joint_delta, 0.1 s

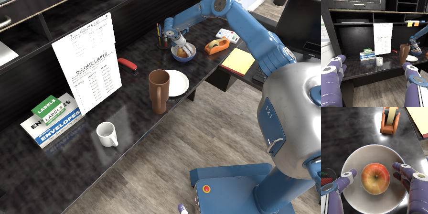R joints 125 66 65 107 66 39, 327 -738 70, -41 -29 -86, -59 81 1, 82, tips 0 -49 146, 12 48 147, -12 51 146. L joints 157 75 111 33 -42 -44, 543 252 318, 51 -86 -6, -86 -50 -10, 126, tips 0 75 145, 12 -74 147, -12 -74 147. Torso joints 715. Camera 556 385 1000, -5 -60 -80, -100 7 1

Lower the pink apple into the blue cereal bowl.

R576515524453559511499t500500500i500500500m500498500 L496495498506498496500
